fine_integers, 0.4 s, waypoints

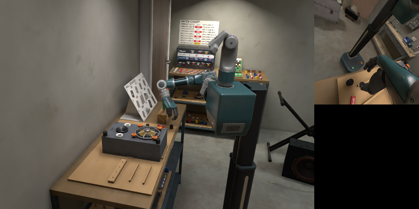R 220 -463 113, 0 1 -100, -48 88 1, 40, tips 15 19 124, 24 74 126, 7 74 125, -10 40 66, -22 39 59. Base. Camera 469 1100 836, -9 -92 -37, -100 8 2
21981,-46299,11320,7777,-30429,-157,3973,1512,1928,12434,2399,7395,12583,654,7408,12497,-1007,4015,6574,-2169,3931,5935,0,0,0

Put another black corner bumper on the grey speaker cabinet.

21087,-48465,6376,8579,-30241,-45,3976,1521,1914,12435,2397,7399,12581,651,7467,12578,-1008,4014,6584,-2115,3950,5846,1,9,1
